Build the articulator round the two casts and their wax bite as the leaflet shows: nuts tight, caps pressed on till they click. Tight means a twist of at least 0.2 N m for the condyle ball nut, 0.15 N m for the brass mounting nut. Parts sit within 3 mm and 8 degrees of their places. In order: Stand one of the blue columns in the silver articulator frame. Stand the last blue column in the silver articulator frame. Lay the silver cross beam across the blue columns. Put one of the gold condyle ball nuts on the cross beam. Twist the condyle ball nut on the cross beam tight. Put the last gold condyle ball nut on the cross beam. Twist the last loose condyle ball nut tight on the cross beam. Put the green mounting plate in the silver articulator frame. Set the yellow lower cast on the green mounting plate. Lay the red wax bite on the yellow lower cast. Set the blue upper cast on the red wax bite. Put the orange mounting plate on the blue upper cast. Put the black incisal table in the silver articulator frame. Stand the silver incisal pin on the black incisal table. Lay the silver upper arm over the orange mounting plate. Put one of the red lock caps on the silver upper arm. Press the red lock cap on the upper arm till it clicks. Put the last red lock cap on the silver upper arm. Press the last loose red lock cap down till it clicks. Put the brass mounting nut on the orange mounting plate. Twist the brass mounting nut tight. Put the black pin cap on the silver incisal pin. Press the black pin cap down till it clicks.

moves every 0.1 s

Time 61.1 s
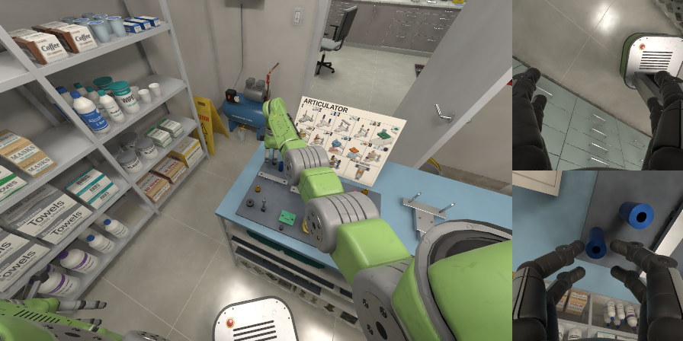C551 R515664404500600500493500400027t518479646i518521647m482523646r482477646e529593328 L376656251500600500599500517126t518574647i518426647m482426647r482574647e446621233 E490550

Rt500505500i500495500m500496500r500504500
Rt500505500i500495500m500496500r500504500
Rt500504500i500495500m500496500r500504500
Rt500505500i500495500m500496500r500504500
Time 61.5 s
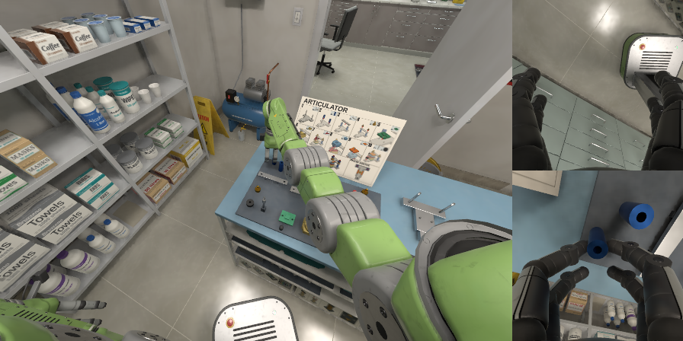C551 R515664404500600500493500400018t518483647i518517647m482519646r482481646e529593328 L376656251500600500599500517126t518574647i518426647m482426647r482574647e446621233 E490550

Rt500499500i500499500m500496500r500504500
Rm500496500r500504500
Ri500500499m500496500r500504500
Rm500496500r500504500
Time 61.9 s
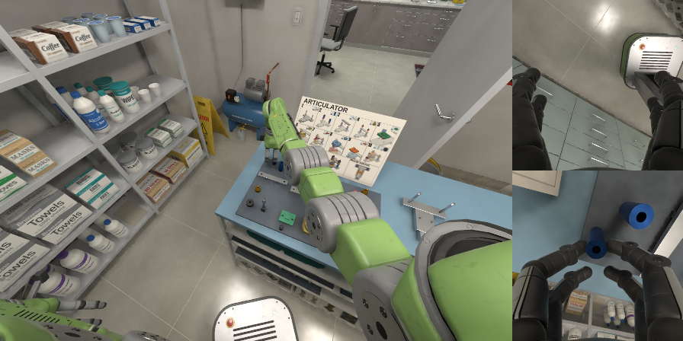C551 R515664404500600500493500400019t518482647i518517647m482514646r482486646e529593328 L376656251500600500599500517126t518574647i518426647m482426647r482574647e446621233 E490550

Rm500496500r500504500
R500495499m500496500r500504500
R500490499m500496500r500504500
R501483498m500496500r500504500
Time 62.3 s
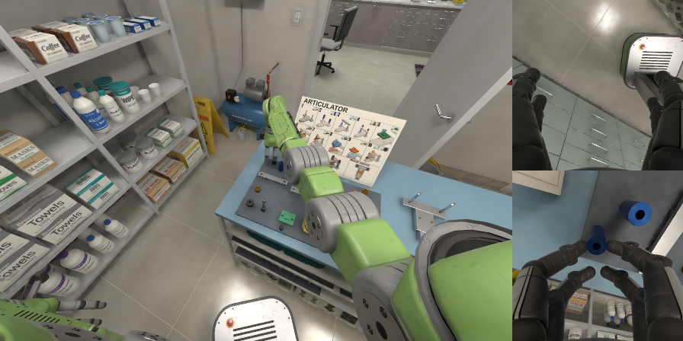C551 R515661404500600500493500400020t518482647i518517647m482510646r482490646e529592328 L376656251500600500599500517126t518574647i518426647m482426647r482574647e446621233 E490550

R501478497m500496500r500504500
R501477498m500496500r500504500
R501481498t500501500m500498500r500502500
R501489498t500513495i500482493m500484492r500516492
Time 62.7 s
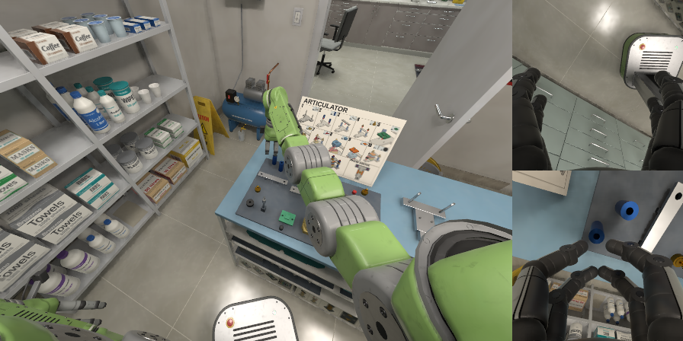C551 R515653404500600501493501400019t518482647i518517646m482507647r482493647e529591327 L376656251500600500599500517126t518574647i518426647m482426647r482574647e446621233 E490550

Rt500502500i500498500m500498500r500502500
Rt500504501i500497501m500498501r500502501
Rt500500502i500502503
Rt500503501i500498502m500497500r500503500
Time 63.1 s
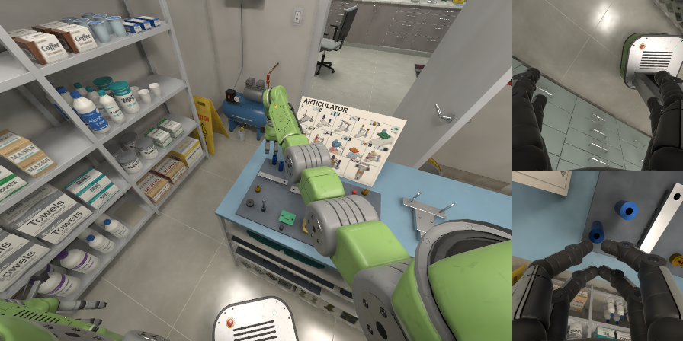C551 R515653404500600500493500400007t518489647i518511646m482507648r482493648e530590327 L376656251500600500599500517126t518574647i518426647m482426647r482574647e446621233 E490550

R501497498t500505500i500496500m500497499r500503499
R503489497t500505500i500495500
R508480495t500505500i500494500
R523479490500501500500t500507496i500489495m500486493r500514493
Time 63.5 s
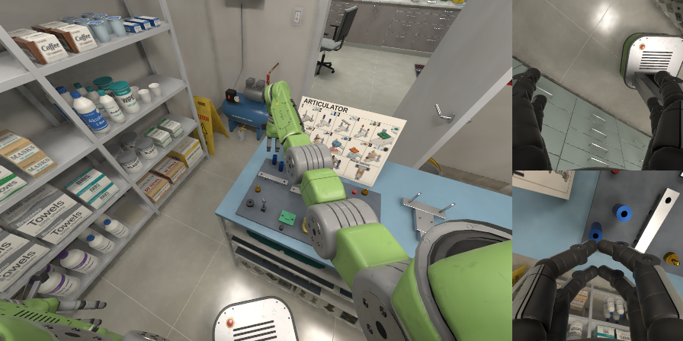C551 R517647403500600501493501400000t518493647i518507647m482507648r482493648e530590326 L376656251500600500599500517126t518574647i518426647m482426647r482574647e446621233 E490550

R540483483t500519490i500473484m500470482r500530482
R550489478499501499500t500528481i500461470m500458468r500542468
R553493477t500529480i500460468m500457465r500543465
R553496478499501499500
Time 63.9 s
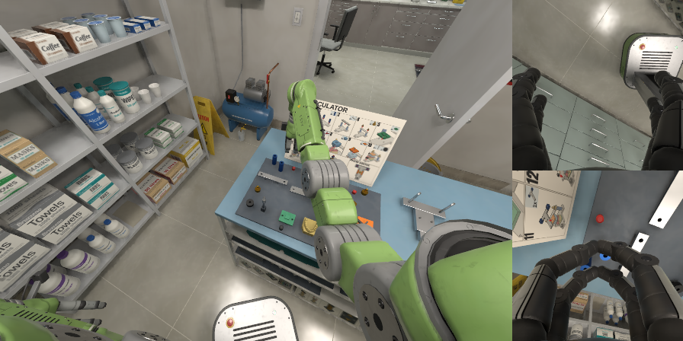C551 R538643394500600501491501400000t518496645i518505646m482505647r482495647e540596319 L376656251500600500598500517126t518574647i518426647m482426647r482574647e446621233 E490550

R553497478499502499500m500458466r500542466
R553497478t500527481i500460469
R553497478498501499500
R553497477498501498500
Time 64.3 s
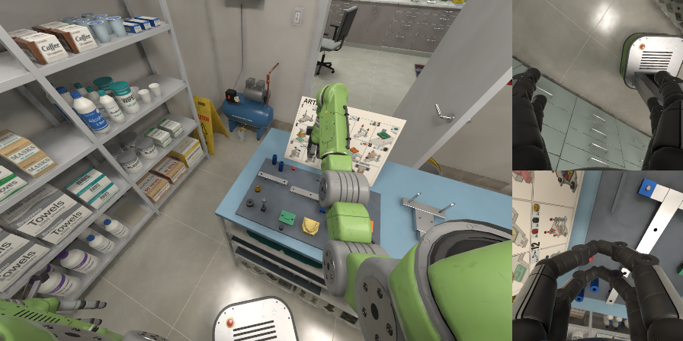C551 R561641385501600500489500401000t518496645i518505646m482505647r482495647e550598312 L376656251500600500599500517126t518574647i518426647m482426647r482574647e446621233 E490550

R553497477499501498500
R553496477
R553496478499501499500
R552497478499502499500e521494489
